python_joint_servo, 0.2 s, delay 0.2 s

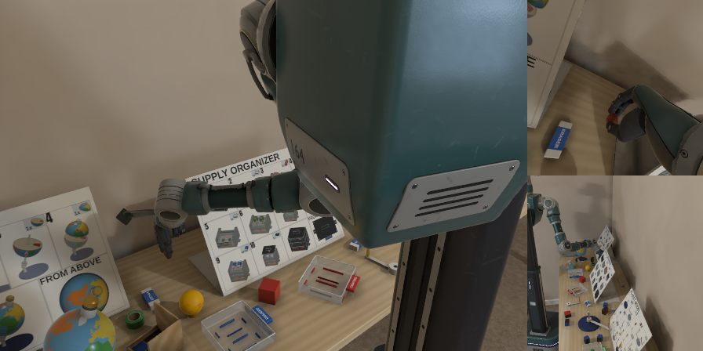R joints -26 19 32 94 -5 -63 67, 229 -554 92, 0 0 -100, 8 -100 0, 15, tips 15 32 124, 24 61 125, 6 63 125, -10 42 56, -22 41 51. Torso joints 906. Base. Camera 257 330 709, -28 -86 -44, -95 31 -2
arm.servo_j([-0.453, 0.333, 0.566, 1.643, -0.092, -1.102, 1.168])
arm.gripper.move(0.015)
arm.move_thumb(0.015, 0.032, 0.124)
arm.move_index(0.024, 0.061, 0.125)
arm.move_middle(0.006, 0.063, 0.125)
arm.move_ring(-0.010, 0.042, 0.056)
arm.move_little(-0.022, 0.041, 0.051)
torso.move(0.906)
base.move(0.000, 0.000, 0.000)

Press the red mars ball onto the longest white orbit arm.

arm.servo_j([-0.588, 0.522, 0.645, 1.772, 0.213, -1.098, 0.938])
arm.gripper.move(0.000)
arm.move_thumb(0.015, 0.044, 0.121)
arm.move_index(0.023, 0.056, 0.124)
arm.move_middle(0.006, 0.055, 0.122)
arm.move_ring(-0.010, 0.043, 0.056)
arm.move_little(-0.021, 0.041, 0.052)
